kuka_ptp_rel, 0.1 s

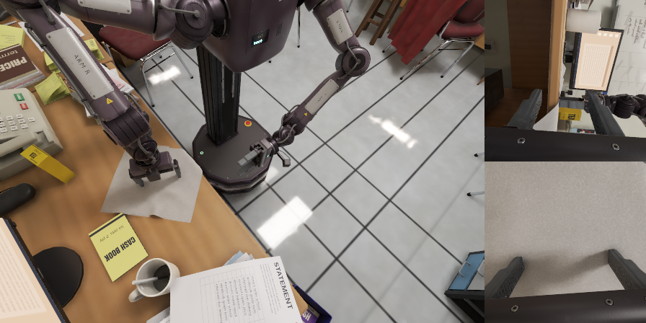R joints 44 121 -83 127 -50 -1 120, 194 -481 13, 0 0 -100, 38 92 0, 110. L joints 58 9 -126 82 37 15 -27, 327 -243 11, 0 -100 0, 0 0 100, 60. Torso joints 629. Camera 577 -499 712, -33 34 -88, 64 77 6

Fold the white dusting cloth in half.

R: PTP_REL {A1 0.29, A2 -0.58, A3 0.33, A4 -0.23, A5 -0.87, A6 -0.03, A7 4.42}
